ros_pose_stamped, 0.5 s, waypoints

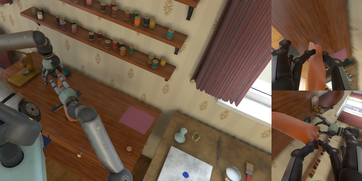R 257 375 1177, -12 91 -40, -47 31 83, 0, tips 0 -6 145, 23 78 145, 0 6 149, -23 78 145. L 235 587 1086, 21 0 -98, 96 21 21, 0, tips 0 9 146, 23 -78 145, 0 -9 148, -23 -77 145. Camera 225 -409 2016, 33 61 -72, 93 -33 15
right_pose: {position: {x: 0.2571, y: 0.3749, z: 1.1771}, orientation: {x: -0.234, y: 0.804, z: 0.540, w: 0.084}}
right_gripper: {position: 0.0000}
right_thumb: {thumb_x: 0.0000, thumb_y: -0.0061, thumb_z: 0.1449}
right_index: {index_x: 0.0230, index_y: 0.0782, index_z: 0.1451}
right_middle: {middle_x: 0.0000, middle_y: 0.0057, middle_z: 0.1487}
right_ring: {ring_x: -0.0230, ring_y: 0.0775, ring_z: 0.1447}
left_pose: {position: {x: 0.2351, y: 0.5871, z: 1.0861}, orientation: {x: 0.627, y: 0.772, z: 0.068, w: 0.083}}
left_gripper: {position: 0.0001}
left_thumb: {thumb_x: 0.0000, thumb_y: 0.0090, thumb_z: 0.1464}
left_index: {index_x: 0.0230, index_y: -0.0779, index_z: 0.1453}
left_middle: {middle_x: 0.0000, middle_y: -0.0088, middle_z: 0.1481}
left_ring: {ring_x: -0.0230, ring_y: -0.0771, ring_z: 0.1448}

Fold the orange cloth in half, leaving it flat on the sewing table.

right_pose: {position: {x: 0.2514, y: 0.3755, z: 1.1752}, orientation: {x: -0.178, y: 0.813, z: 0.552, w: 0.050}}
right_thumb: {thumb_x: 0.0000, thumb_y: 0.0056, thumb_z: 0.1396}
right_index: {index_x: 0.0230, index_y: 0.0784, index_z: 0.1451}
right_middle: {middle_x: 0.0000, middle_y: -0.0156, middle_z: 0.1376}
right_ring: {ring_x: -0.0230, ring_y: 0.0776, ring_z: 0.1447}
left_pose: {position: {x: 0.2357, y: 0.5929, z: 1.0914}, orientation: {x: 0.645, y: 0.756, z: 0.095, w: 0.063}}
left_gripper: {position: 0.0000}
left_thumb: {thumb_x: 0.0000, thumb_y: -0.0060, thumb_z: 0.1396}
left_index: {index_x: 0.0230, index_y: -0.0780, index_z: 0.1445}
left_middle: {middle_x: 0.0000, middle_y: 0.0129, middle_z: 0.1373}
left_ring: {ring_x: -0.0230, ring_y: -0.0780, ring_z: 0.1444}
